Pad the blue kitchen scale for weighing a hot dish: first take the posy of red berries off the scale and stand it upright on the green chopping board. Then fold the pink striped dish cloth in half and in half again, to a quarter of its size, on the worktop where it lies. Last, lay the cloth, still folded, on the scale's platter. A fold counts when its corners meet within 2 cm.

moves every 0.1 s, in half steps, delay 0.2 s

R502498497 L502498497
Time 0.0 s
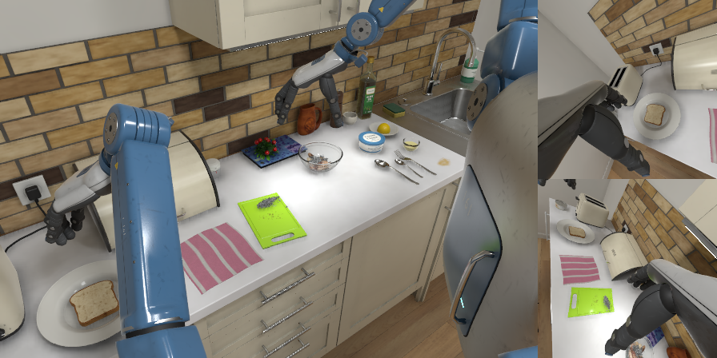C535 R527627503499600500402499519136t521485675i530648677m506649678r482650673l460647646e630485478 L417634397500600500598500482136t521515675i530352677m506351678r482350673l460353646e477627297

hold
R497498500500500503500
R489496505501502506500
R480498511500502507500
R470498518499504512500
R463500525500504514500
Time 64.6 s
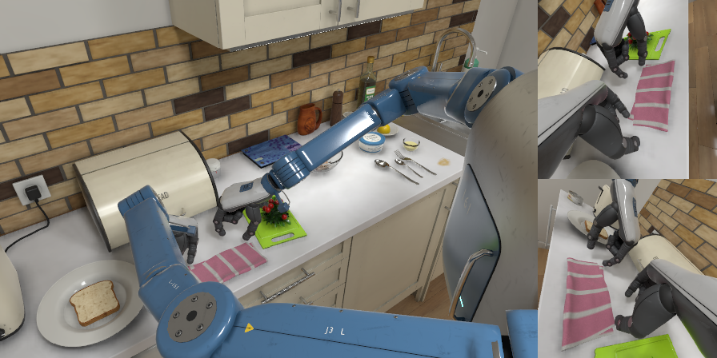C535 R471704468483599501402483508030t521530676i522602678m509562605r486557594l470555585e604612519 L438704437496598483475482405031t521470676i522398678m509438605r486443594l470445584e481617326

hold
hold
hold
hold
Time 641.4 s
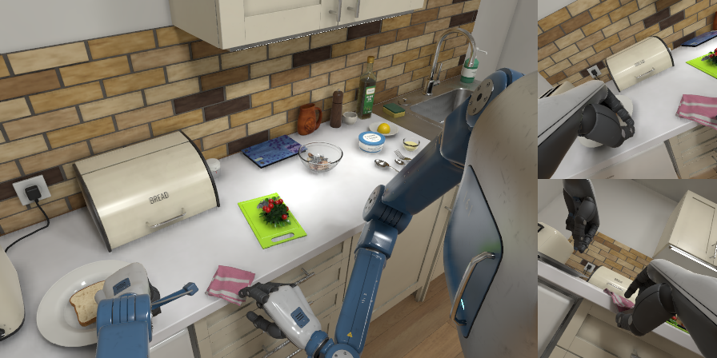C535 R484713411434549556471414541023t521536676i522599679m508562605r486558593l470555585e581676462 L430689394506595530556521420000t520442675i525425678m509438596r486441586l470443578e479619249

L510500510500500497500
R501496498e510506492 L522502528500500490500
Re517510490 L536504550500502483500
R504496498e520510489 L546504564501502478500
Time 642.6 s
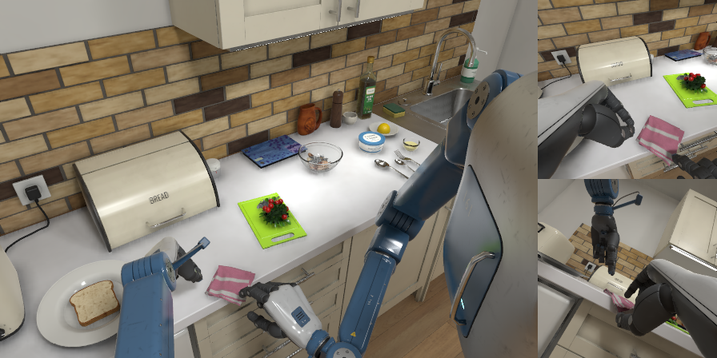C535 R484713411434551556470414542023t521536676i522599679m508562605r486558593l470555585e590679459 L451693422538587530558503418000t520442675i525425678m509438596r486441586l470443578e476624273

R502496497500500500500e518508488 L547534531
R502496497e518508488 L544538524
Re518506488 L533534519
R502496497500500500500e518506488 L522530511
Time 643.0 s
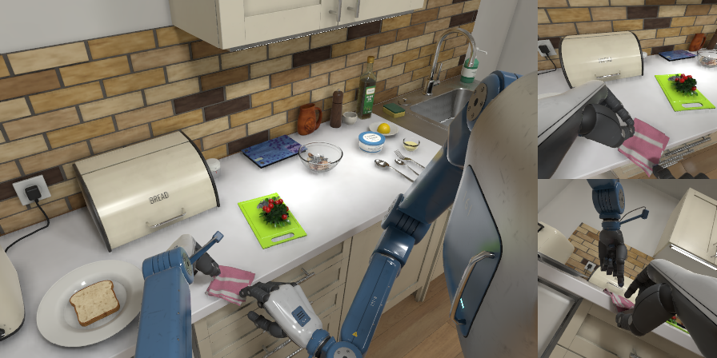C535 R484712411434551555470415543023t521536676i522599679m508562605r486558593l470555585e594681457 L461700431543585530558499418000t520442675i525425678m509438596r486441586l470443578e477629281

R502496497e518506488 L509522501
Re518508488 L504520498
R503496495500500500500e521508488 L502520497
R502494497e518506488 L504520498
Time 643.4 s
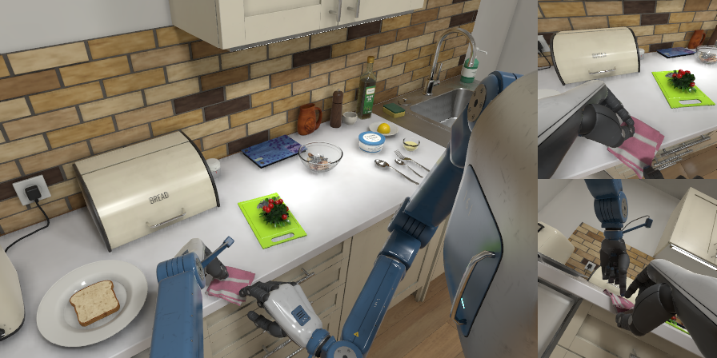C535 R484712410434552555470415543023t521536676i522599679m508562605r486558593l470555585e598682455 L464706433543585530558500418000t520442675i525425678m509438596r486441586l470443578e479632284

Re514504490 L504514498t502490498i501509497m500500501r500500501l501500501
R503498500500500500500 Lt503481494i503519493m500500499r500500499l500500499
Lt503475491i504525489m500500496r499499497l500499497
Lt503472489i503529487r499499496
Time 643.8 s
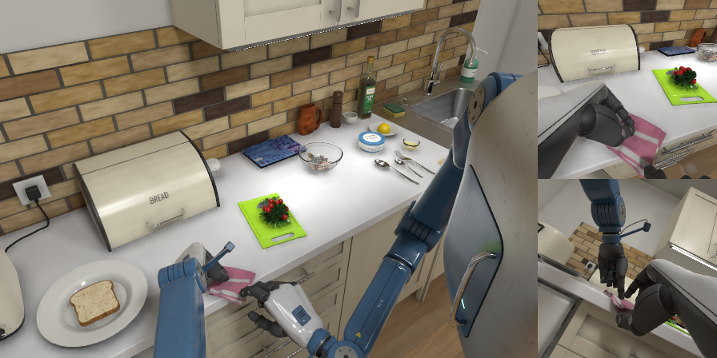C535 R485711410435552555469415543023t521536676i522599679m508562605r486558593l470555585e602683452 L464709433543585530558500418000t521440675i525425678m509438597r486441586l470443578e480634285

Lt504469488i506532486m500500496r500499496l500499497
Lm500499497r500499497l500499497
Lm500499497
Lm500499498r500499498
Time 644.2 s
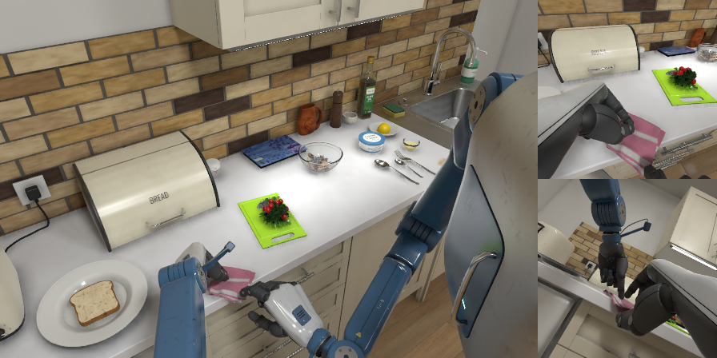C535 R485712410435552555469415543023t521536676i522599679m508562605r486558593l470555585e602683452 L464709433543585530558500418000t520438676i523425679m509437592r486440581l469442574e480634285

L499506502t505469487i506534484
L495506507
L493506510
L493504510
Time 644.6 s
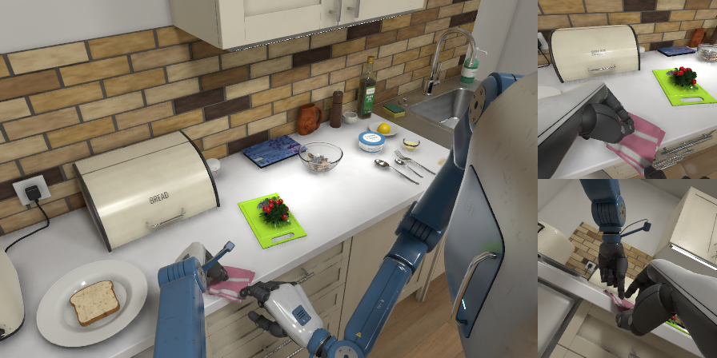C535 R485711410435552555469415543023t521536676i522599679m508562605r486558593l470555585e602683452 L464709434543585530558500418000t520438676i524425679m509436589r486439579l469441572e480634285

L494504508
L494506508
L495504507
hold
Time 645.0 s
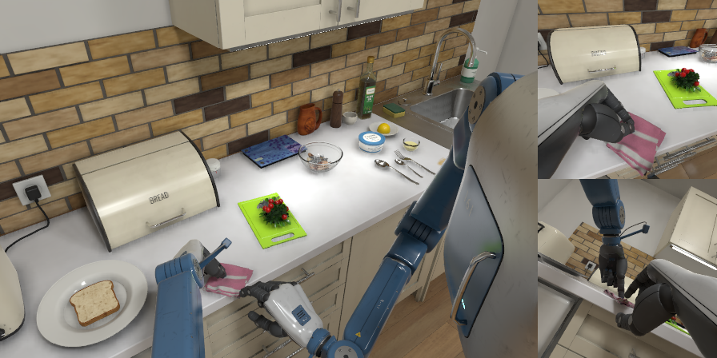C535 R485712410435552555469415543023t521536676i522599679m508562605r486558593l470555585e602683452 L462709436543585530558500418000t520438676i525425679m509436589r486439579l469441572e480634288

hold
hold
hold
L499506502
L497506505
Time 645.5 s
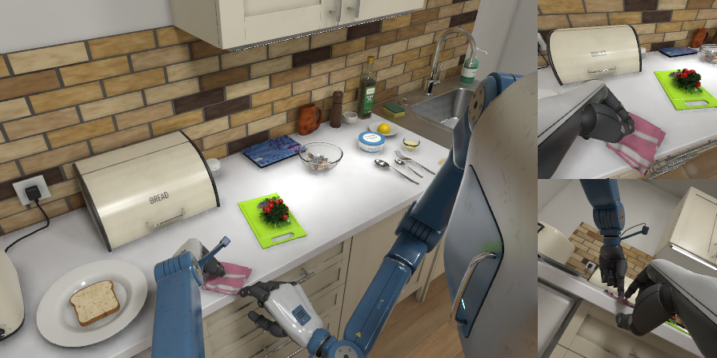C535 R485711410435552555469415543023t521536676i522599679m508562605r486558593l470555585e602683452 L462709437543585530558500418000t520438676i525425679m509436589r486439579l469441572e481634289

L495504507
L495504507
hold
hold
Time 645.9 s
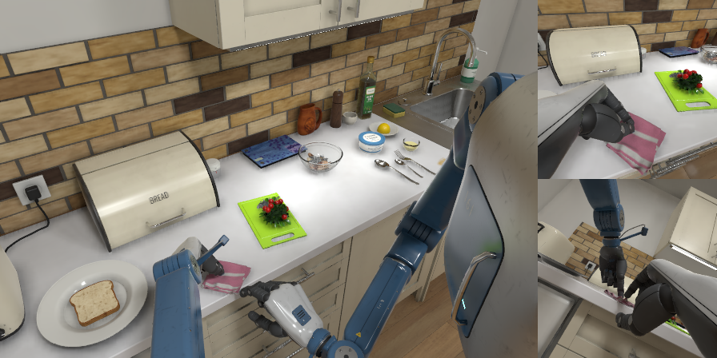C535 R485711410435552555469415543023t521536676i522599679m508562605r486558593l470555585e602683452 L461709439543585530558500418000t520438676i525425679m509436589r486439579l469441572e481634291

hold
R497484500497500498500 L505506493
R491474506495500497500 L508506489
R484474513 L510504485
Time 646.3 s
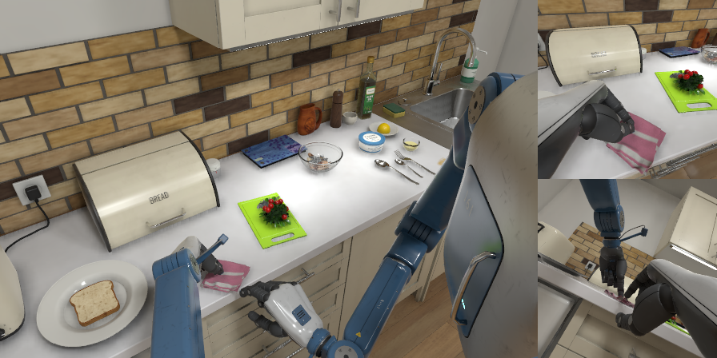C535 R485711410435552555469415544023t521536676i522599679m508562605r486558593l470555585e602683452 L460709439543585530558500418000t520438676i525425679m509436589r486439579l469441572e481634292

R482486522497500500500 L511504484
R483494525 L511506484i505535484
R484502523 L511506484
R491512513 L509504487
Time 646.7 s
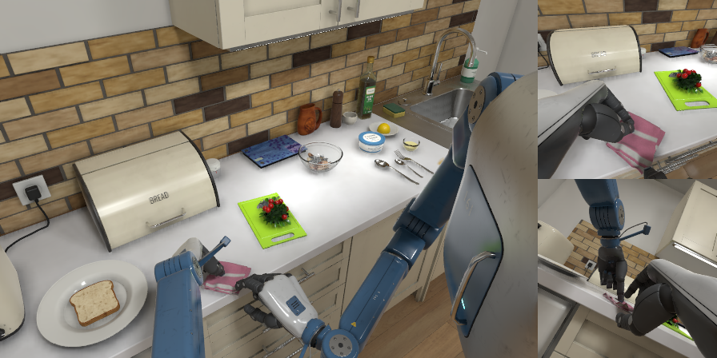C535 R481708414436555553468417546023t521536676i522599679m508562605r486558593l470555585e602683454 L462709437542585530558500418000t520437676i525424679m509436589r486439579l469441572e481634289

R497522505
R502526497
R503524495 L503506495
R506520492e493502495
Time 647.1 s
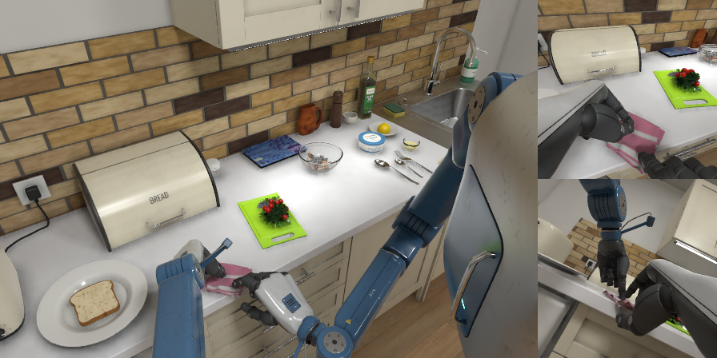C535 R479711416435555553468417546023t521536676i522599679m508562605r486558593l470555585e601682456 L463709436542585531558500418000t520437676i524424679m509436589r486439579l469441572e481635287

R507516490
R508512489
R508514489500500497500
R507516490i499500499 L503506495500500500500
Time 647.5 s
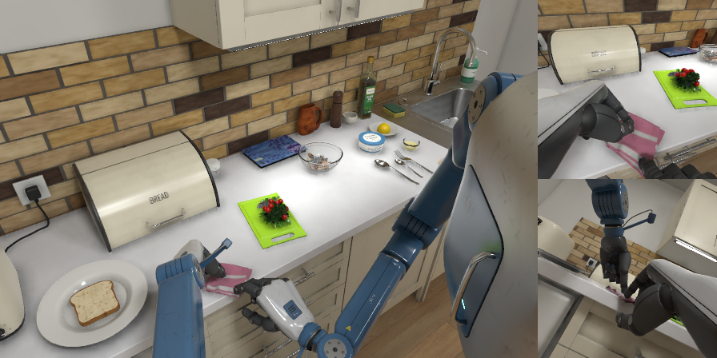C535 R480715415435554553469417546023t521536676i522599679m508562605r486558593l470555585e601682454 L463709436543585531558500418000t520437676i524424679m509436589r486439579l469441572e481635288

R505516493
R503516495i499499500
R502516497i500499500
R501518498
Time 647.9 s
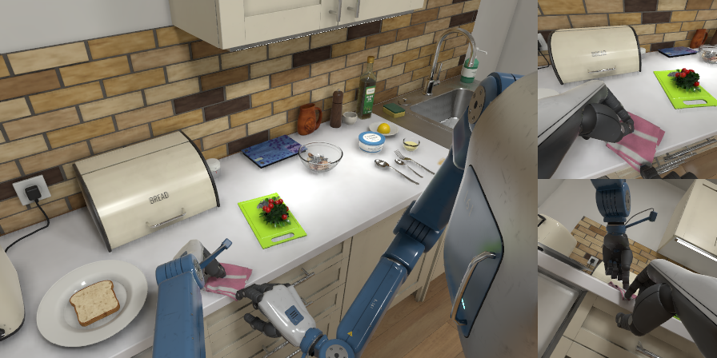C535 R481719414436555553468417546023t521536676i521598678m508562605r486558593l470555585e601683452 L463709436543585531558500418000t520437676i524424679m509436589r486439579l469441572e481635287

R500516500
R500510500
hold
hold
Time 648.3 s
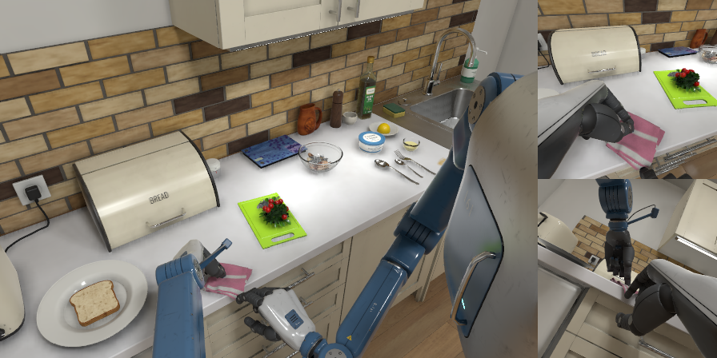C535 R481723414436555553468417546023t521536676i522597678m508562605r486558593l470555585e601684451 L463709436543585531558500418000t520437676i524424679m509436589r486439579l469441572e481635287

hold
R500498500
R499496502
R498496503
R499494502
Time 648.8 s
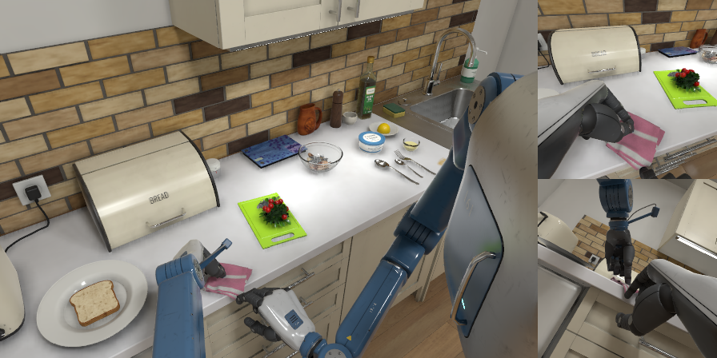C535 R481723414436555553468417546023t521536676i522597678m508562605r486558593l470555585e601684451 L463709436543585531558500418000t520437676i524424679m509436589r486439579l469441572e481635287

R500496500
R502496497
R509498487
R516496477
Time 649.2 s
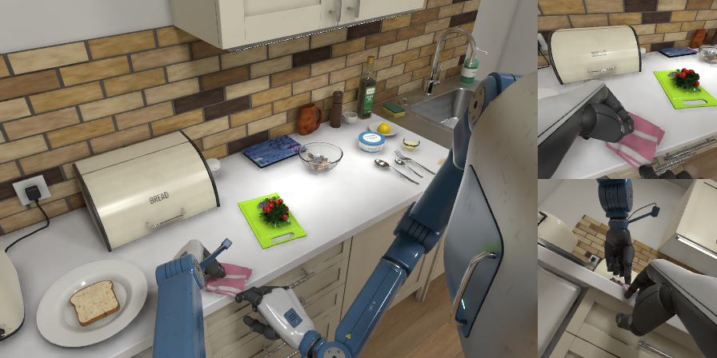C535 R481722414436555553467417546023t521536676i522597678m508562605r486558593l470555585e601684452 L463709436543585531558500418000t520437676i524424679m509436589r486439579l469441572e481635287

R521492471
R520486472502500501500
R514474480503500502500e497500498
R507464490503500502500e491498506
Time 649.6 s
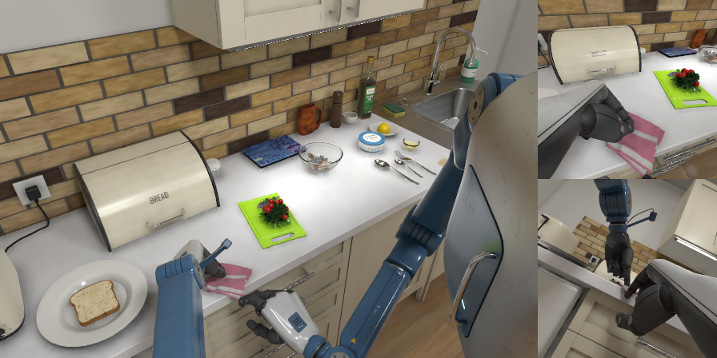C535 R483721410436555553467418546023t521536676i522597678m508562605r486558593l470555585e603684450 L463709436543585531558500418000t520437676i524424679m509436589r486439579l469441572e481635287

R502458497503500502500
R503464495503500502500
R502474497
hold
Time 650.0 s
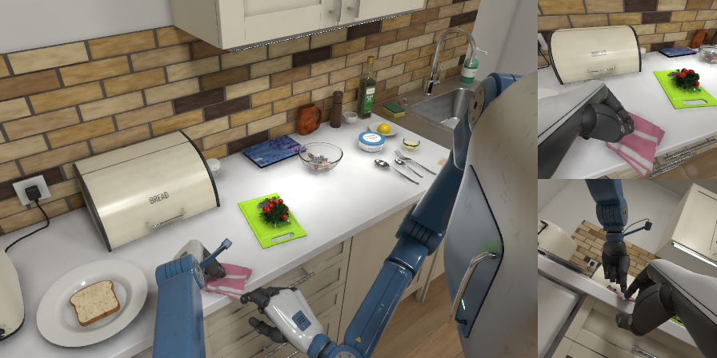C535 R485714409435553554468416545023t521536676i522597678m508562605r486558593l470555585e602684450 L463709436543585531558500418000t520437676i524424679m509436589r486439579l469441572e481635287

hold
R501500498502500501500
hold
L503496495
